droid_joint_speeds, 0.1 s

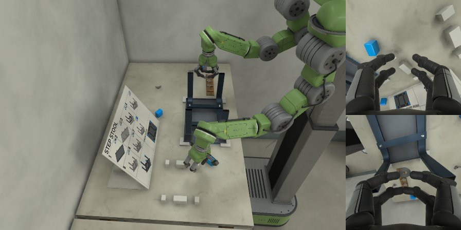R joints -12 -33 86 61 100 160 127, 425 -163 1065, -2 -16 -99, 99 -16 1, 17, tips 18 -13 131, 18 20 131, -18 5 130, -18 -6 130. L joints 24 -15 49 69 52 -124 -111, 468 326 942, 13 -11 -99, 67 74 0, 37, tips 18 26 146, 18 -27 146, -18 -26 146, -18 27 146. Torso joints 847. Base. Camera 477 946 1874, 9 -70 -71, -99 -9 -4

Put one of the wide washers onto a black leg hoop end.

[-0.45, -0.24, -0.20, 0.13, 0.41, -0.58, 0.78, 0.98, 0.000, 0.000, 0.000, 0.000, 0.000, 0.000, 0.000, 0.000, 0.000, 0.000, 0.000, 0.000, 0.00, -0.07, 0.12, -0.02, 0.02, -0.04, 0.03, 0.71, 0.000, 0.000, 0.000, 0.000, 0.000, 0.000, 0.000, 0.000, 0.000, 0.000, 0.000, 0.000, -0.015, 0.000, 0.000, 0.00]
